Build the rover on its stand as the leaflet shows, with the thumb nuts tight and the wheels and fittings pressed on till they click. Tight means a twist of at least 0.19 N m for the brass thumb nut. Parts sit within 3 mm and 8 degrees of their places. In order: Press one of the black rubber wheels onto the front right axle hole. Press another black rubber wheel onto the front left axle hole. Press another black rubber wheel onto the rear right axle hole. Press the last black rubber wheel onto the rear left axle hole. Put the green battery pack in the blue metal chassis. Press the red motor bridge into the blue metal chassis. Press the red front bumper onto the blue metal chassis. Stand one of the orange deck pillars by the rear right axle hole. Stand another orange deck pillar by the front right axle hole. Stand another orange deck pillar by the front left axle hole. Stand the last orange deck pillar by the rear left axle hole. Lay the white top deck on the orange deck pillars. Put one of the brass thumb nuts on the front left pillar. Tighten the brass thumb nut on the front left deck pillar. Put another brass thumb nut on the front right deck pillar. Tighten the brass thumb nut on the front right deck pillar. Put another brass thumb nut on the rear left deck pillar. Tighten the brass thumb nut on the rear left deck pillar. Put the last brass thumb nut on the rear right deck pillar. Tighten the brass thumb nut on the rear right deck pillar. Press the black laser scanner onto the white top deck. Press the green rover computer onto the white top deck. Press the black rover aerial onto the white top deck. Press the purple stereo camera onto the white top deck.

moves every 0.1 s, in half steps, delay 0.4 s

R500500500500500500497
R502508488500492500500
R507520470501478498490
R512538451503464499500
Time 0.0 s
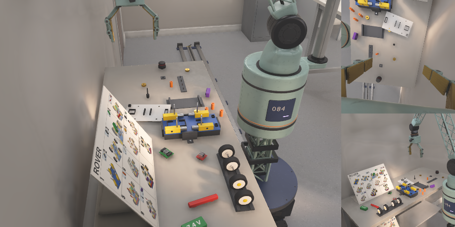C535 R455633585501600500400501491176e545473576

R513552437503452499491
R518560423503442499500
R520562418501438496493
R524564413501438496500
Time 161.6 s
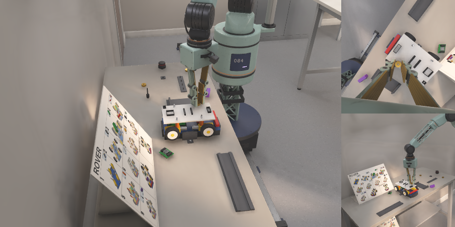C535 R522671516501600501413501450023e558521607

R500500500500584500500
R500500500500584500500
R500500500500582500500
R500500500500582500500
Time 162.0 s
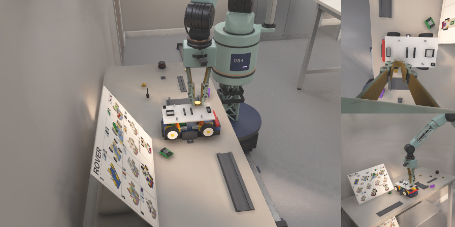C535 R522671516501600500400501509023e558521608

R500500500500582500500
R500500500500584500500
R500500500500584500500
R502500501500584500500
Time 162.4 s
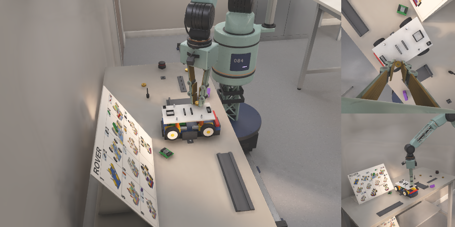C535 R522671516501600499425501566023e558521608

R500500500500582500500
R500500500500582500500
R500500500500582500500
R500500500500582500500
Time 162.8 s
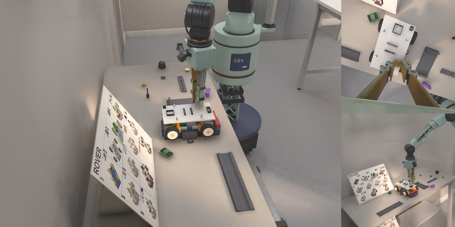C535 R522671516500600499477501597023e558521608

R500500500500582500500
R500502500500584500500
R500502500500584500500
R500502500500582500500
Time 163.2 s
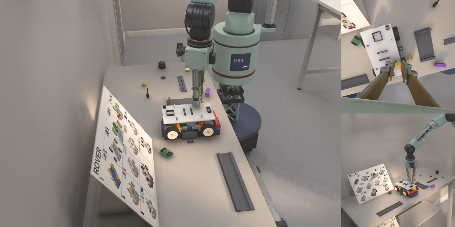C535 R522671516499600499538501592023e558521607

R500502500500582500500
R500502500500582500500
R500502500500570500500
R500502500500548500500
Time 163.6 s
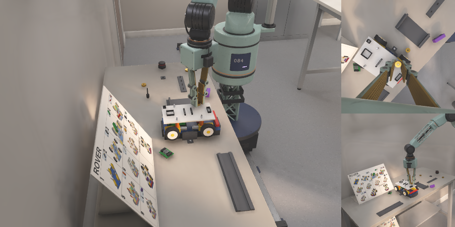C535 R522671516499600500581501559023e558521607

R500502500499526502514
R500502500499510502506
R500500500500502500500
hold
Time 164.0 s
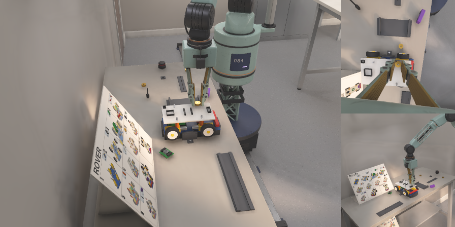C535 R522671516499600500600501502023e558521607

hold
hold
R500502500500480500500
R500502500500448500500
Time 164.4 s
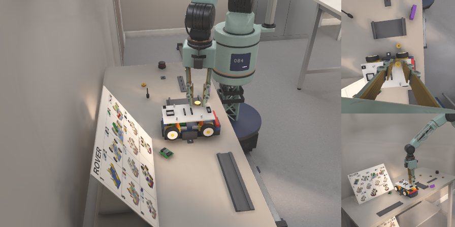C535 R522671516499600500599501485033e558521607

R500502500500426500500
R500500500500420500500
R500500500500418500500
R500500500500418500500
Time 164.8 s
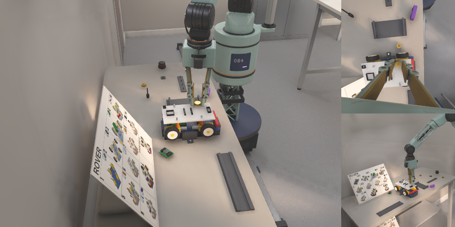C535 R522671516499600500600501490029e558521607

R500500500500418500500
R500500500500418500500
R500500500500420500500
R500500500500420500500
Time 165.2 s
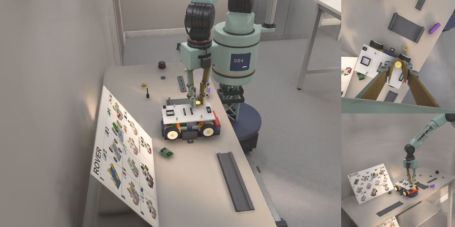C535 R522671516499600500592501539029e558521607

R500500500500418500500
R500500500500418500500
R500500500500418500500
R500500500500420500500
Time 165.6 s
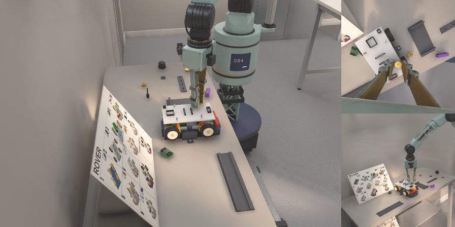C535 R522671516499600499546501589029e558521607

R500500500502420501500
R500500500502420501500
R500500500500418500500
R498500499500418500500
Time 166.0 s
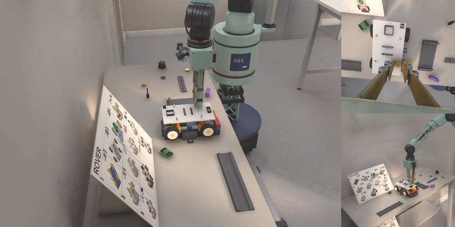C535 R522671516500600499487501599029e558521608

R498500499500418500500
R500502500500418500500
R500500500500420500500
R500500500500420500500
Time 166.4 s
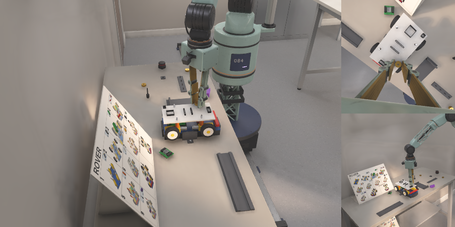C535 R522671516500600499439501579029e558521607

R500500500500420500500
R501500503500418500500
R502500501500436500500
R500500500500470500500
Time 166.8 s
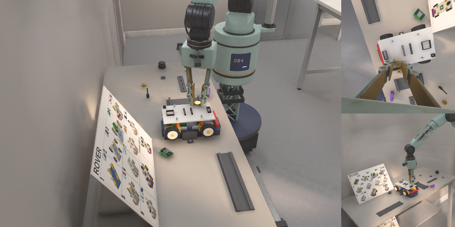C535 R522671516501600500402501522029e558521607

hold
hold
hold
R500500500500500500480
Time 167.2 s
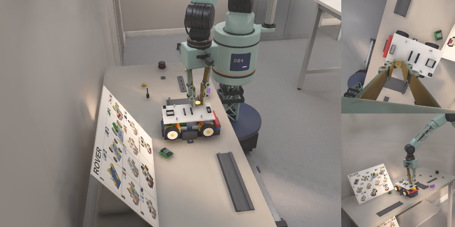C535 R522671516501600500405501470029e558521607

hold
hold
hold
hold
hold
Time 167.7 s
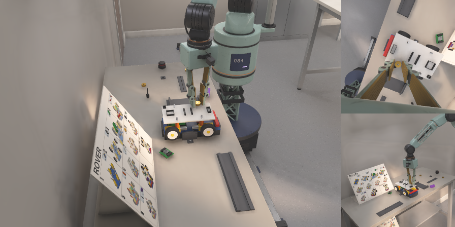C535 R522671516501600500407501464029e558521607

R500500500500518500500
R500500500500550500500
R500500500500574500500
R500500500500580500500
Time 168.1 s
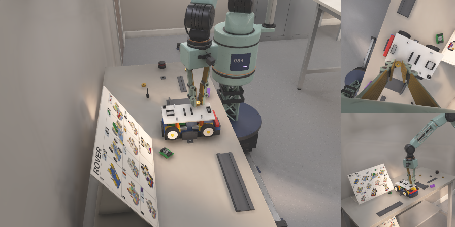C535 R522671516501600500407501463023e558521607

R500500500500580500500
R500500500500582500500
R500500500500582500500
R500500500500580500500
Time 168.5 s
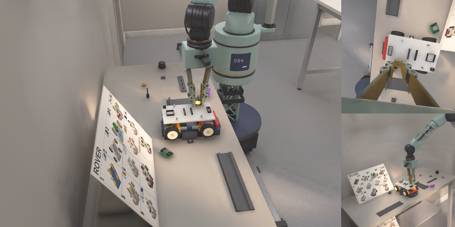C535 R522671516501600500400501495023e558521607

R500500500500580500500
R500500500500580500500
R499500502500580500500
R499500502500582500500
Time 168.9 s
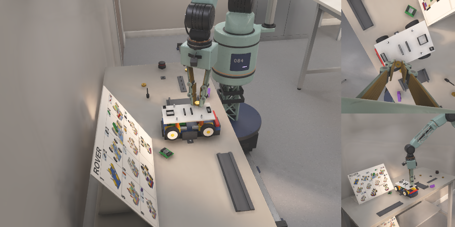C535 R522671516501600499415501553023e558521607

R500500500500582500500
R500500500500580500500
R500500500500580500500
R500500500500580500500
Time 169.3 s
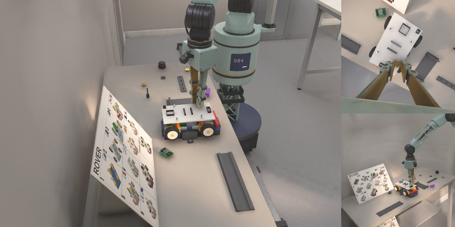C535 R522671516500600499460501592023e558521607

R500500500500580500500
R500500500500582500500
R500500500500582500500
R500500500500584500500
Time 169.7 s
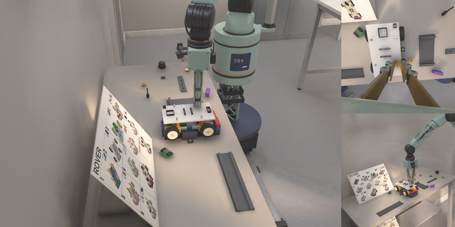C535 R522671516500600499520501598023e558521607

R500500500498584499500
R500500500498580499500
R500498500500560500500
R500498500500538500500
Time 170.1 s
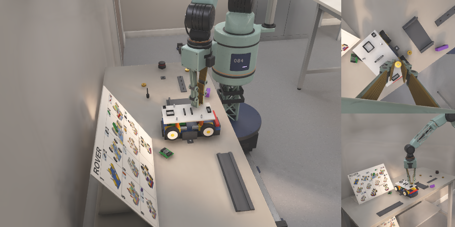C535 R522671516499600500571501570024e558521607

R500498500500520500500
hold
hold
hold
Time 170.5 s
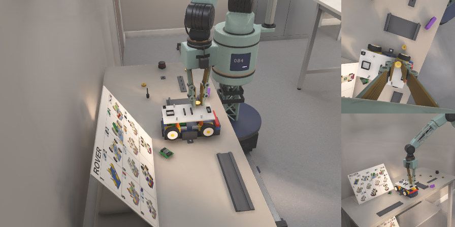C535 R522671516499600499597501522024e558521607

hold
hold
R498496499
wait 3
R500496500500500500514
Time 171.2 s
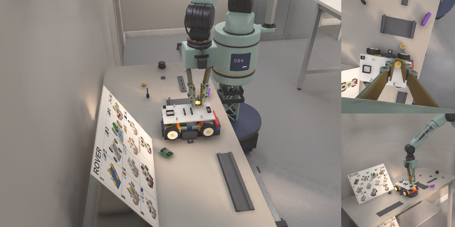C535 R522671516499600499599501514023e558521607

R500496500500500500506
hold
hold
hold
hold
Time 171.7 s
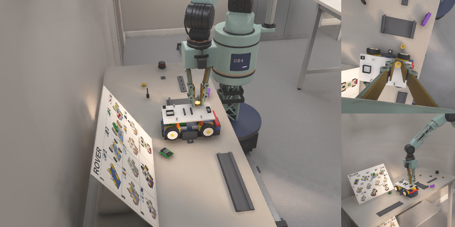C535 R522671516499600500599501514024e558521607

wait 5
R500502500
hold
hold
hold
R501478503500494500500
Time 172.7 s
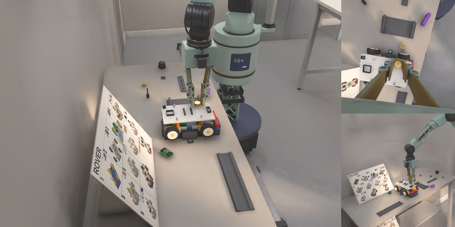C535 R522671516499600500599501514030e558521608

R501458504500482500500
R500460506500462500500
R499484508500446500505
R502502511502436501500
R502500513502432501503
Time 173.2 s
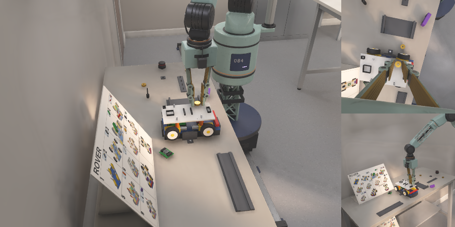C535 R522670516499600500599501515030e558520608

R502500511500432500500
R500500513501432498500
R500500511501432498500
R500500511500432500500
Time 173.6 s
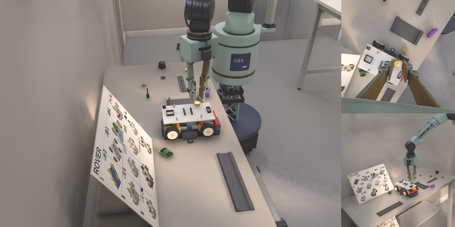C535 R522665518499600499590501544030e559517611

R502500511502432501500
R502498511502432501500
R502502511500432500505
R502500513500432500500
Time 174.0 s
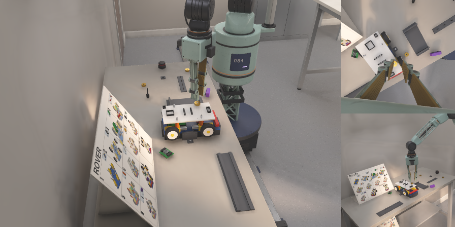C535 R523665520500600499551501586033e559515613

R500500513500432500500
R500500511502432501500
R500500511502432501500
R502500511500434500500
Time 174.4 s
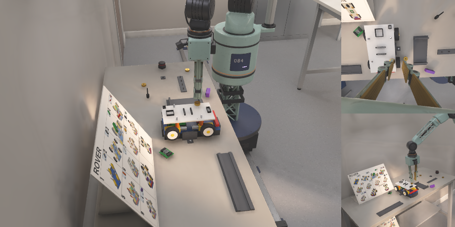C535 R523665523500600499502501600033e559514614

R500504513500434500500
R500506511500432500504
R500512511503432499500
R500516511503432499500
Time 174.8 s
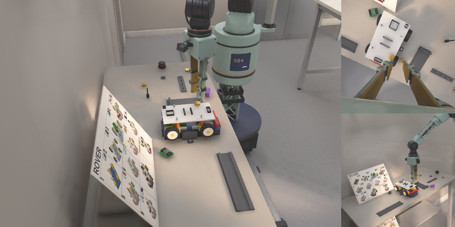C535 R523665525500600499459501591038e559513615

R500520511500432500500
R502522511500432500503
R502524511500432500500
R502526511500434500500
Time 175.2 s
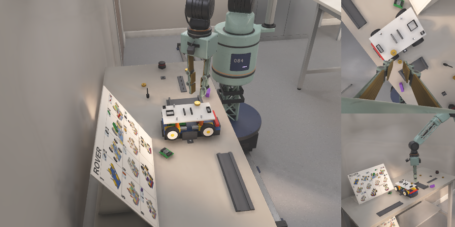C535 R523666527501600499420501559038e559512616

R502526513500434500500
R500526511500436500500
R501524509500448500500
R499518508500462500504
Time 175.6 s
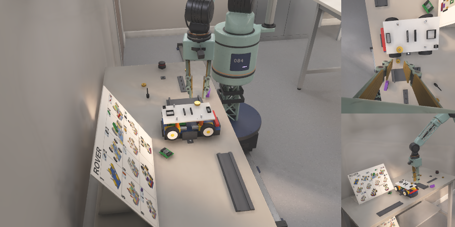C535 R523671530501600500400501506041e558513615

R499510504500480500500
R499504502500494500500
R500500500500500500497
hold
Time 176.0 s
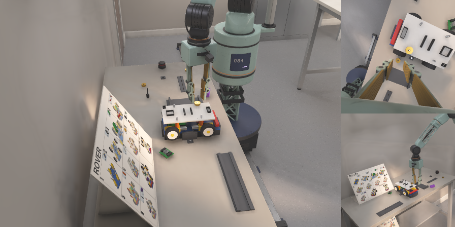C535 R523676532501600501406501465041e558514614

hold
hold
hold
R499522502
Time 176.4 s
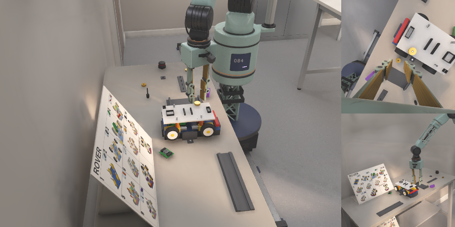C535 R523678533501600501412501453045e557515614

R499544502
R500556500
R500552500
R499550502
R500546500
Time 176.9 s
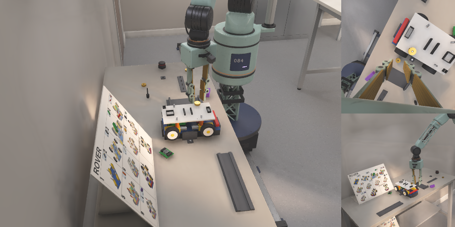C535 R523679533501600501412501453042e557515613

R500526500
R500510500
hold
R500498500497500501469
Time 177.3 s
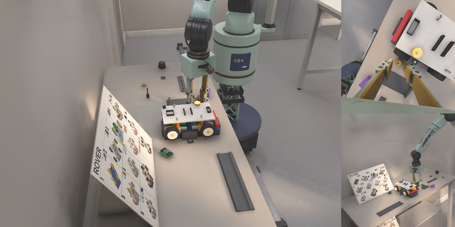C535 R523691533501600501412502453042e555521608

hold
R500498500500500500500
hold
hold
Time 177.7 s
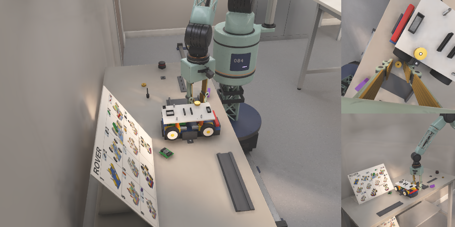C535 R523694533501600501412501453042e554523607

hold
hold
hold
R500476500
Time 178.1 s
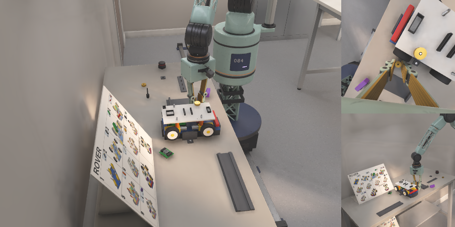C535 R523694533501600500412501453023e554523607

R500452500
R500436500
R499444497
R501466498
R500488500
hold
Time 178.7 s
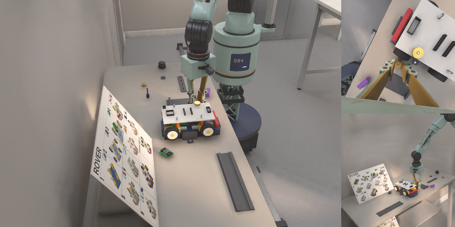C535 R523689533501600500412501453023e555520609

hold
R498474499
R499446497500498500500
R501424492500486500500
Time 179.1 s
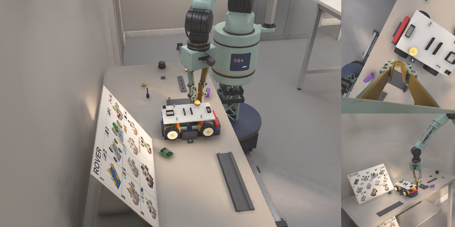C535 R523681533501600500412501453023e557516613

R503428480502470501500
R502450467503452499500
R503480456503438499500
R501502451500432500500
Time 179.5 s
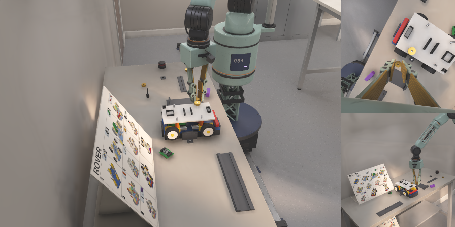C535 R523678533501600500412501453023e557514615

R503506452498430499500
R502502454498430499500
R502502454498430499500
R499498455497432501500
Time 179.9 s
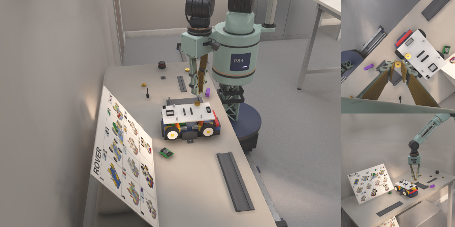C535 R523664527501600501432502427023e559512616

R499500455497432501500
R501502451498432499500
R503502450498432499500
R503502452497432501500
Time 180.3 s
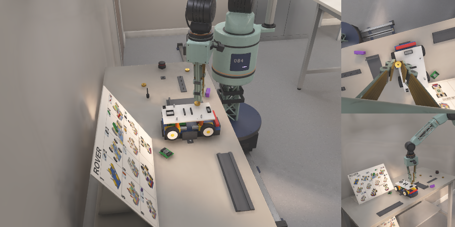C535 R524665517501600502478502402023e559518609

R502500454496432501500
R501500456497434501500
R501502458498440499500
R502506467498452499500
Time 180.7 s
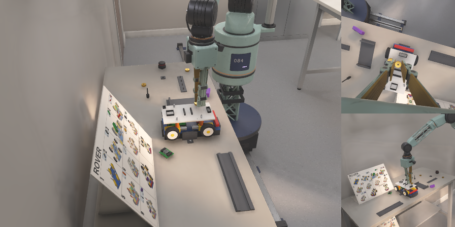C535 R524665507500600502529502404023e559525603

R500508477498466499500
R502504488498482499500
R501502496
R500500500497500501500
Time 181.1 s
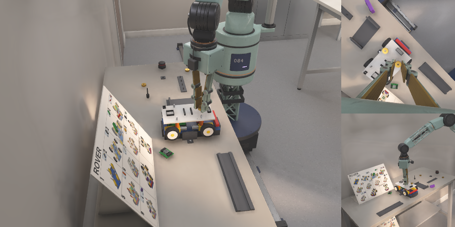C535 R524665497499600502570502429023e559531598

hold
hold
R500508500
R501512503
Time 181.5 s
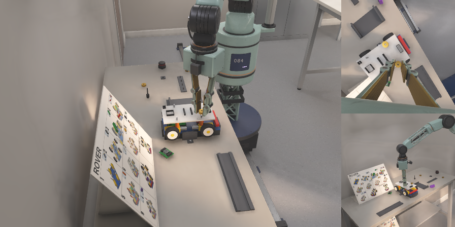C535 R525666494499600501581501441023e559534596

R502516501
R502514501
R500510500
hold
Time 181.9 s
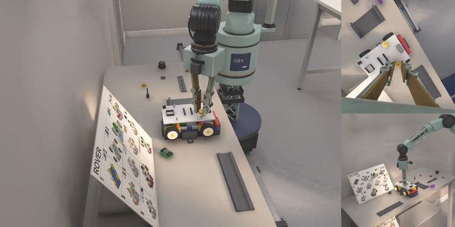C535 R525666494499600500581501441023e559533596

hold
R500506500
R500512500500506500500
R500510500500534500500
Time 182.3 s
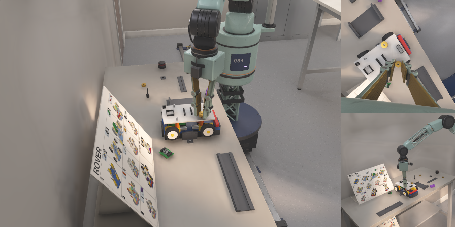C535 R525669494499600500581501441023e559534595

R500506500500566500500
R500506500500582500500
R500506500500584500500
R500506500500584500500
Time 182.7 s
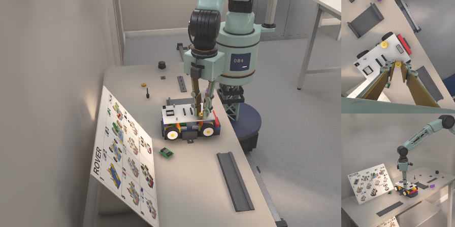C535 R525670494499600500580501440023e559535595

R499508502501584498500
R499508502501584498500
R499508502500584500500
R499508502502584501500
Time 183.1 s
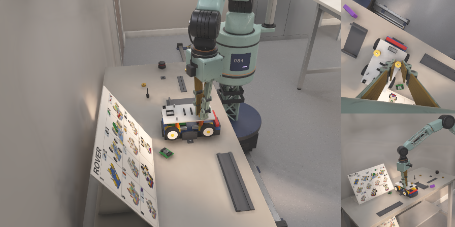C535 R525670494499600501537501407023e559534595

R499508502500584500500
R500508500500584500500
R499506502500584500500
R499506502503584499500
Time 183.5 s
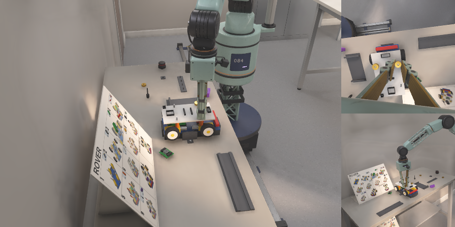C535 R525670494500600501476501403023e559535595

R499506502501584498500
R501506503500584500500
R501506503500584500500
R501506503502584501500
